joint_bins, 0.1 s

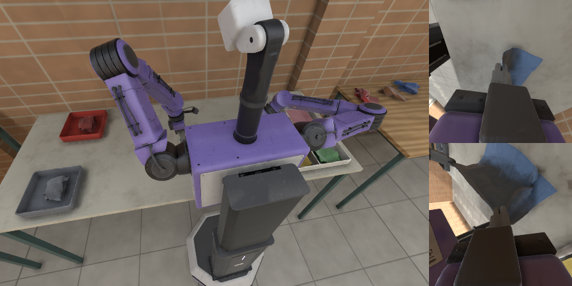R joints 137 87 29 136 -42 -60 16, 338 -162 958, -5 71 -70, 49 -59 -64, 2. L joints 155 15 16 131 -8 -42 125, 350 163 942, -14 -13 -98, 99 -3 -14, 2. Torso joints 754. Base. Camera -306 190 1667, 63 -17 -76, -23 -97 3

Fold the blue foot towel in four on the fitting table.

130 127 131 125 134 128 114 0 133 129 129 126 130 123 128 5 128 128 128 128
